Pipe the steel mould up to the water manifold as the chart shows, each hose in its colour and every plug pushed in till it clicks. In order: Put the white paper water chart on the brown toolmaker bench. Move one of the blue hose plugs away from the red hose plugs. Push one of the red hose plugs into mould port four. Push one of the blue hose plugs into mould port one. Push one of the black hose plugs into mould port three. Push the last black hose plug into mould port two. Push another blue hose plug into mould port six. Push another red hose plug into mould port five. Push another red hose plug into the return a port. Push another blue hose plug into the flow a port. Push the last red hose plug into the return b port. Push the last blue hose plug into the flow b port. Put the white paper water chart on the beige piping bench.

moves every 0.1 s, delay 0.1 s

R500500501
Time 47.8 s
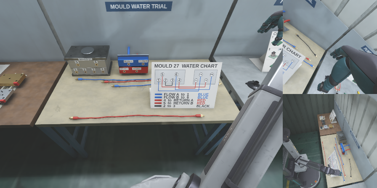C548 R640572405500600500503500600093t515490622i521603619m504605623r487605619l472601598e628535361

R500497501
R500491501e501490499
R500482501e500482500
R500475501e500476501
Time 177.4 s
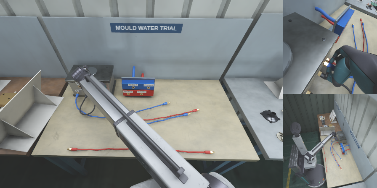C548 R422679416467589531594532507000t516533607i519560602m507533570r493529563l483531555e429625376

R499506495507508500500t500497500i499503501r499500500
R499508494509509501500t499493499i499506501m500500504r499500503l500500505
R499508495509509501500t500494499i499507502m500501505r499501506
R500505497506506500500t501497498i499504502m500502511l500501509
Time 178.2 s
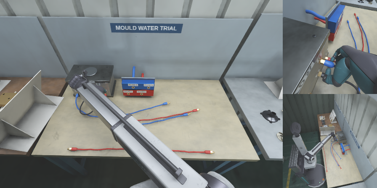C548 R421682414472584547595532498006t517529604i518567605m507533581r491531576l482531567e426630369

Rt500504500i500495499
hold
Rt500503500i501495499m500502503l500501501
Rt500499500i500496499
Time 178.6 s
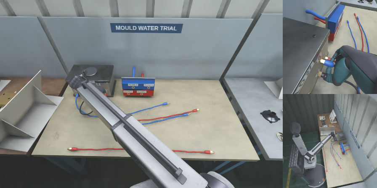C548 R421681414472584547595532498001t517532604i518562604m506535584r491532579l482532570e426630370

Ri500499500
Rt501510495i502490494m500500501r500499497l501500499
Rt502520489i504481487m500499497r500499496l501499496
Rt504526484i506477481m500498496r500499496
Ri506477481m500499496r500499496l502499496
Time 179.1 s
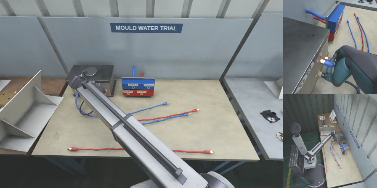C548 R421682414472584547595532498000t517534603i519559603m506534581r491531575l482531567e426631369

Rt504525484m500499496r500499496l502500496
Rm500499496r500499496l501500496
Rt504525483m500499496r500499496l501499496
Ri506477481m500499496r500499496l500499496
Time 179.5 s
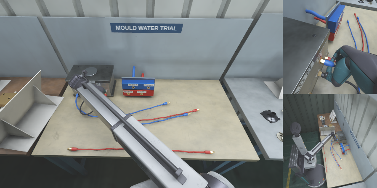C548 R421682414472584547595532498000t518535603i519559604m507533576r491530571l484531561e426631369

Rm500499496r500499496
R502499502498501501500t503525483i506477480m500499496r500499496
R502498504495502501500m500500497r500500496l500501498
R501497506494502500500t504525482m500501497r500500496
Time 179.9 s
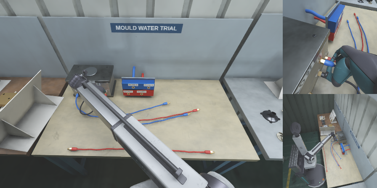C548 R421681414473585545594533496000t517535604i519559604m507532572r492529567l483530558e426630371

R501498507
R501499508r500500496
R501499510
R501499510
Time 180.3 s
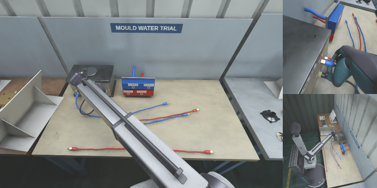C548 R421681416473586543594532494000t516536603i519560604m507533570r492529565l483531556e425629374

R502499511
R502500511
hold
R502499510
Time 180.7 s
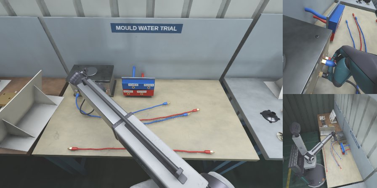C548 R421681417473586543594532494000t514537602i519560604m507533570r492529564l483531556e425629375

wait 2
R502499506t507523485i506475479
R502499502
R502499499
R502499497
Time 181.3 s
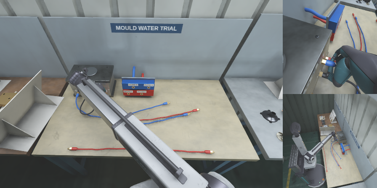C548 R421681416473586543594532494000t515536602i519560604m507533570r492529564l483531556e425629374

hold
R502499499
R502499499
hold
R501499500
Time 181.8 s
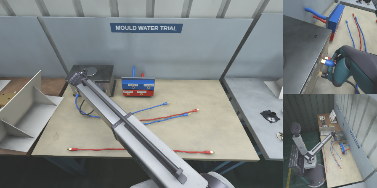C548 R421681415473586543595532494000t516536603i519560605m507533570r492529564l483531556e425629373

hold
hold
hold
R501499500
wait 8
Rt505522486i505477481m500500501r500500499l500500502
Rt503510494i502487491m500501507r500500503l500501504
Rt501497501i499503499m500502512r500501506l500500507
R501500501t501490500i497510500m499504515r499502512l500501512
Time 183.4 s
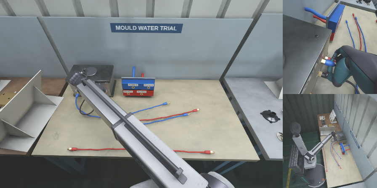C548 R421681415473586543594532494000t517536603i523561605m507533574r492529566l482531558e425629373

Rt500489502i494511500r499502510
Rt500489502i496509500m500503507r499502508
Rt500496500i499503500r500501502l500501503
Ri500499500m500502505
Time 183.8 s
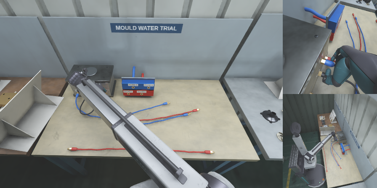C548 R421681415473586543594532494015t517524605i517573605m506535584r491531578l482532569e425629373

R502498498t500501499m499502505l500500502
R504493492500499500500m499503505l500500501
R504488480500495500500
R502484463499489499500m500500499
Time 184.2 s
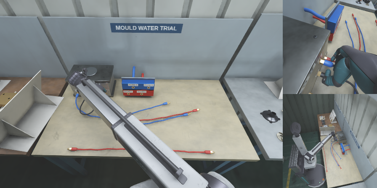C548 R422679413473586542595532495015t517524604i517571605m506537589r491532579l482532570e426626369

R499486450498482497500
R495493444498477496500m500499498
R491500443499474495500
R489505444499472495500
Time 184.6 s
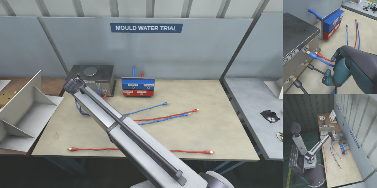C548 R420675391466588532594528521015t517524604i517571605m506537587r491532579l482532570e430624345

R488508446499472495500
R487509447499472495500
R487510447500472495500
R487510448501472495500
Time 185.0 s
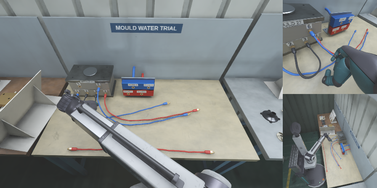C548 R414678368464591517580521556015t517524604i517571605m506537587r491532579l482532570e433627323

R486510448501471495500
R486510448502471496500
R486511448502472496500
R487512448503472496500
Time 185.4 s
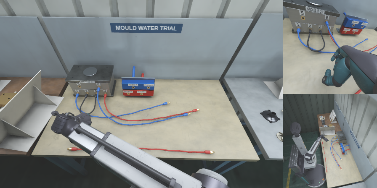C548 R408683345466594506551514585015t517524604i517571605m506537587r491532579l482532570e437631302

R487514449503472497500
R487516451503473498500
R489518459503477498500
R492518470502484499500
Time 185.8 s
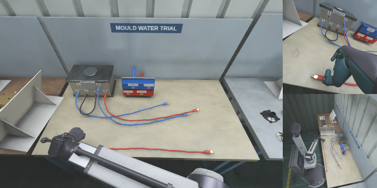C548 R402690323470596498515507599015t517524604i517571605m506537587r491532579l482532570e440638286

R495516482501490500500
R498513492500495500500
R500509497
hold
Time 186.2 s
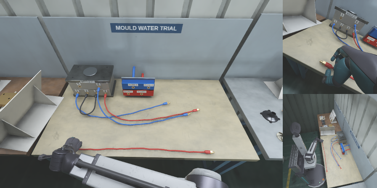C548 R400696316472596496503505600015t517524604i517571605m506537587r491532579l482532570e441642283

hold
hold
R501500501
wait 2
R501499501500499500500
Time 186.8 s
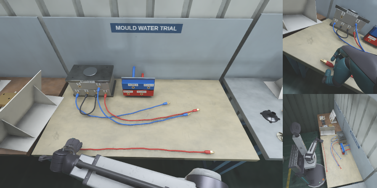C548 R400697316472596496503505600015t517524604i517571605m506537587r491532579l482532570e441643283

hold
hold
R503502507
R504504512
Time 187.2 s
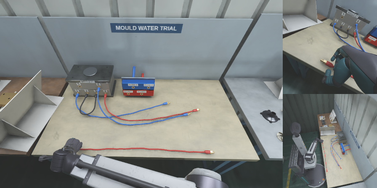C548 R400697317472596496502505600015t517524604i517571605m506537587r491532579l482532570e441643283

R505511513499501499500
R504516511
R503518507
R501516503
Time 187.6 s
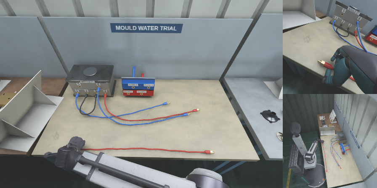C548 R401703321473596495503506600015t517524604i517571605m506537587r491532579l482532570e441648287

R501512501
R501506501
R501503501
R501501501
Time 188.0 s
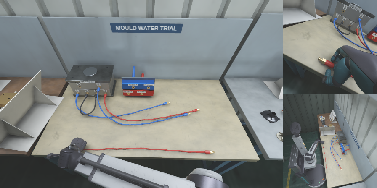C548 R402707321473596495503506600015t517524604i517571605m506537587r491532579l482532570e441651287

hold
Ri500501501
Rt500501501i500499501
Rt500502500i500499500m500499499
Rt501507498i501493497m500498497r500499496l501500498
Rt501512496i502487495m500498496l501499496
Rt502514495i503486494m501498496r500499496l502499496
Rt502519492i503483491m501498496r500499496l502499496
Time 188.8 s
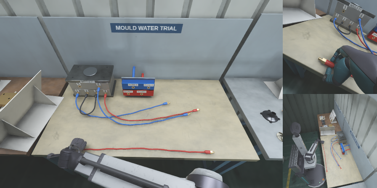C548 R401707321473596495503506600001t518532602i519562602m506535584r491531576l482531567e441651287

Rt503521489i504482488m500498496r500499496l501500496
Rm500499496r500499496l501499496
Rt503525483i503480487m500499496r500499496l501500496
Rt503525482m500499496r500499496l501500496
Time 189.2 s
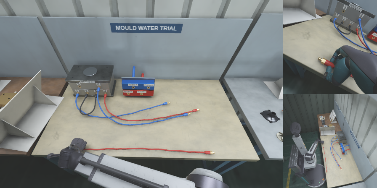C548 R401707321473596495503506600000t518534604i519560601m507533579r492530572l483530562e441651287

Rm500499496r500499496
Rt503525480m500499496r500499496l500500498
R501500501m500500497r500500496l500500498
R501495502
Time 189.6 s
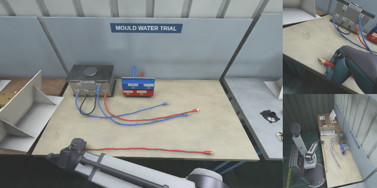C548 R401706321473596495503506600000t518535605i519559602m507531574r492529567l484531558e441650287

R500488505498502501500m500501498r500500496
R499479511495506502500
R497475518492510503500t503525479m500501498
R497476522491513505500
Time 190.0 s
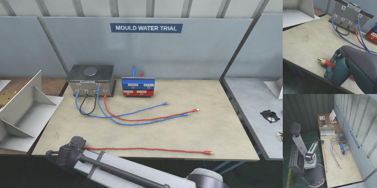C548 R401700324471595493508510599000t518535605i519560602m507532571r492528565l483531556e440644292

R496480524490514506500
R496483526490514506500
R496485527490514506500
R496487526490514506500
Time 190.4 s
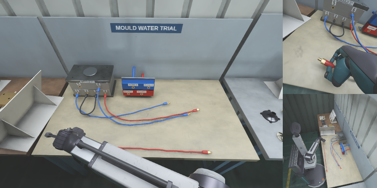C548 R399692333461591486526526593000t517535605i519560602m507533570r492528565l483531556e437636304

R496488526490514507500
R496489527491515507500
R497490527491515507500
R496491527491514508500t504525477i504480487m500500499
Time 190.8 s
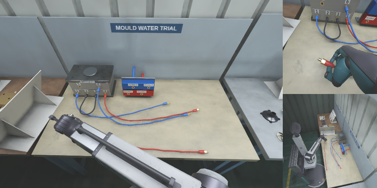C548 R396687344449584483542541581000t517535605i519560602m507533570r492528565l483531556e435632316

R496492527491514508500
R496492527491514508500
R496492527491514509500
R496493528492514509500
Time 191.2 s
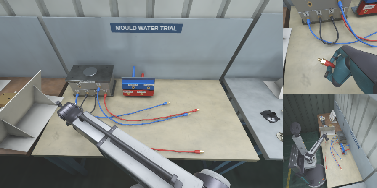C548 R394684355436575484551556565000t517536605i519560603m507533570r492528565l483531556e435629328

R496493528492514509500
R496494528492515509500
R496495527492515509500
R496496527492514509500
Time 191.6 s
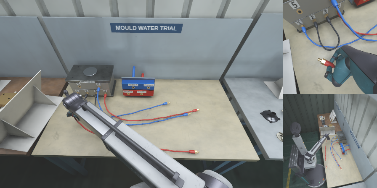C548 R391681366424565491554570546000t517536605i519560603m507533570r492528565l483531556e435629340

R496496527493514510500
R496496527493514510500
R496497527493514510500
R496498527494514511500
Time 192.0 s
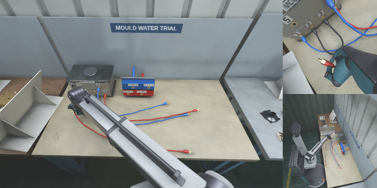C548 R389679378415553501551581527000t517536605i519561603m507533570r492528565l483531556e436629350

R496498527494514511500
R497498527495514511500
R496498527495514511500
R497500525496512510500
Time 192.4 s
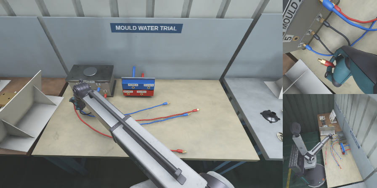C548 R386678389410540515542590511000t517536605i519561603m507533570r492528565l483531556e437632357

R497500523497510509500t505524476i504480487
R498501520498509507500
R499502517498507505500
R500502514499504503500
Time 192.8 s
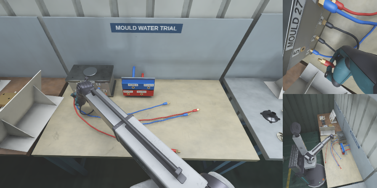C548 R385678399409530527532595502000t518536605i519561603m507533570r492528565l483531556e438635363

R500502511499502502500
R501501506
hold
R501499500500501500500
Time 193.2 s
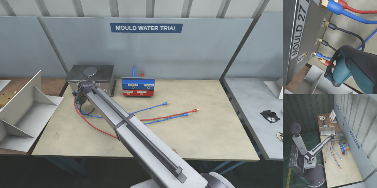C548 R384679402409528529530596500000t518536605i519561603m507533570r492528565l483531556e438636365

hold
hold
R501500501
hold
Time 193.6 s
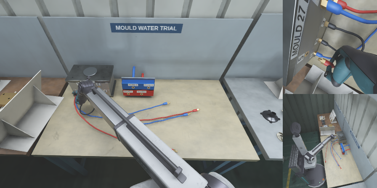C548 R384679402409528530530595500000t518536605i519561604m507533570r492528565l483531556e438636365

hold
hold
hold
hold
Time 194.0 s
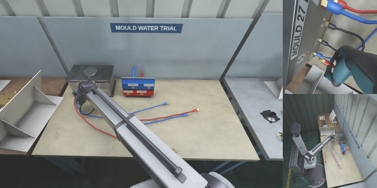C548 R384679402409528530530595500000t519537604i519561604m507533570r492528565l483531556e438636365

hold
hold
hold
hold
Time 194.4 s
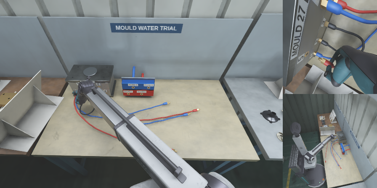C548 R384679402409528530530595500000t519537604i518561604m507533570r492528565l483531556e438636365

hold
hold
hold
hold
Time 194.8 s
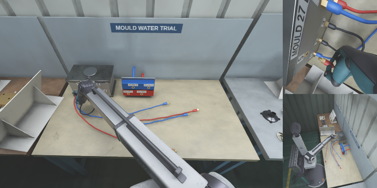C548 R384679402409528530530595500000t519537604i518561604m507533570r492528565l483531556e438636365

hold
hold
hold
hold
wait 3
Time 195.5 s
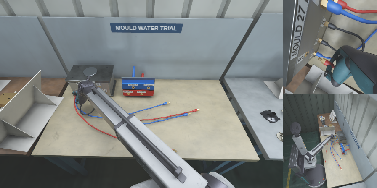C548 R384679402409528530530595500000t519537604i518561604m507533570r492528565l483531556e438636365

hold
hold
hold
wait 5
R501498502503501500500t501523477i505478485
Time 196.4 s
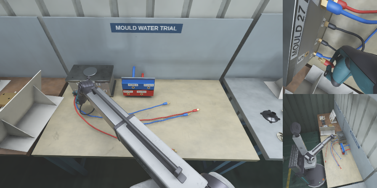C548 R384679402409528530530595500000t520537604i518562604m507533570r492528565l483531556e438636365

R501496505505503500500
R502495512505504500500
R502496517505503500500
R502497517
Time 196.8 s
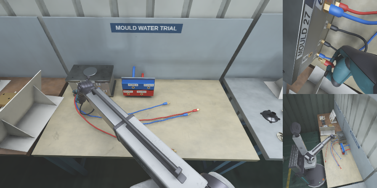C548 R385678407410526535530595505000t519537604i518562605m507533570r492528565l483531556e437636365

R501499513501501500500
R501499508
hold
hold
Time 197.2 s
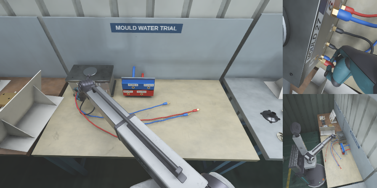C548 R385677410410526536530595506000t519537604i518562605m507533570r492528565l483531556e437636368

hold
hold
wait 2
R501500502
R501500504500501501500
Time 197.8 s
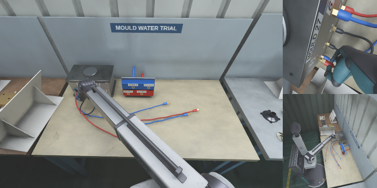C548 R385678410410526536530595506000t519537604i518562605m507533570r492528565l483531556e437636368

R501500505
R502499504499501500500
R502499505
R501499505
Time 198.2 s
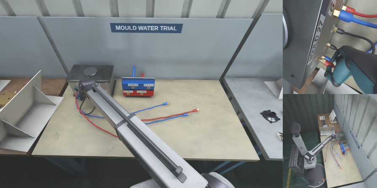C548 R385678412411526537530595505000t519537604i518562605m507533570r492528565l483531556e437636369

hold
R501500502
hold
hold
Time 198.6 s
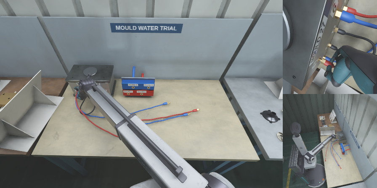C548 R385678413411526537530595505000t518537604i518562605m507533570r492528565l483531556e437636370

R501499501
hold
R501499503
R501499506
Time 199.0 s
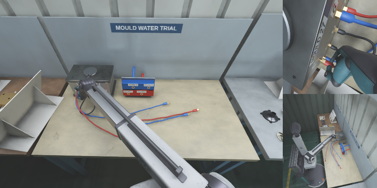C548 R385678413411526537530595505000t518537605i518562605m507533570r492528565l483531556e437636370

R501499508
R501500509
R501500509
R502499509
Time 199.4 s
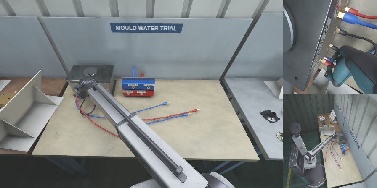C548 R385678415411526537530595505000t517537604i518562605m507533570r492528565l483531556e437636372

R502499511
R501499512
R501499513t505522481i506476481
R501499514
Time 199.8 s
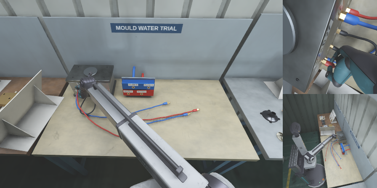C548 R386678417411526537530595505000t516537604i518562604m507533570r492528565l483531556e437636375

R501500511
R501499510501500500500
R501499510i505478483
hold
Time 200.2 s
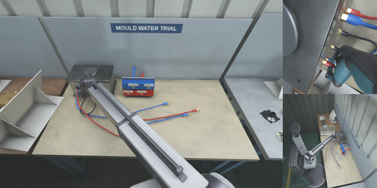C548 R385678418411526538530595504000t514537604i519561603m507533570r492528565l483531556e437636375

R502499509
R501499505
R501499501
R500499497
R500499495
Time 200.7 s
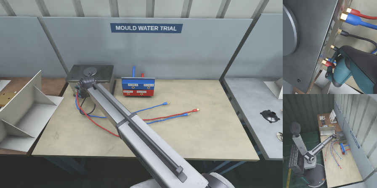C548 R385678417411526538530595505000t516536605i519561603m507533570r492528565l483531556e437636373

R501499496
R501499497
hold
hold
hold
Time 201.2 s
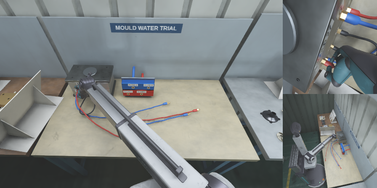C548 R385678415411526537530595505000t518536605i519561603m507533570r492528565l483531556e436636372

R501499500
hold
hold
hold
